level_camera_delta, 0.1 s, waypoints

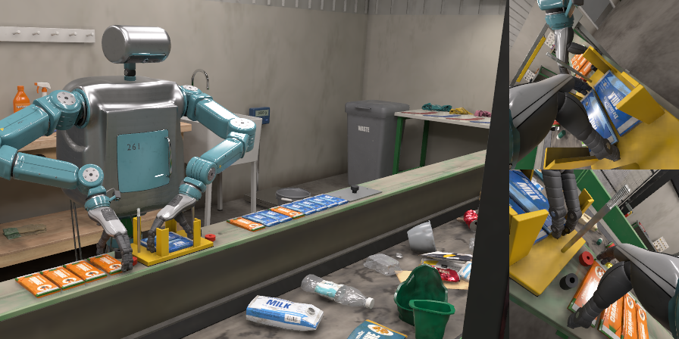R -347 582 1373, -5 100 -7, 71 -2 -70, 96, tips 16 -21 118, 21 115 119, 4 115 120. L -214 572 1481, 4 100 -9, 71 3 71, 96, tips 15 23 117, 21 -113 120, 4 -114 121. Base. Camera 593, 1 23 97, 100 -3 0

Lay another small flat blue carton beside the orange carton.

R500500500500500501500t498495497i500505495m500505496 L500501500t500501500i500500501m500506503 B500500500
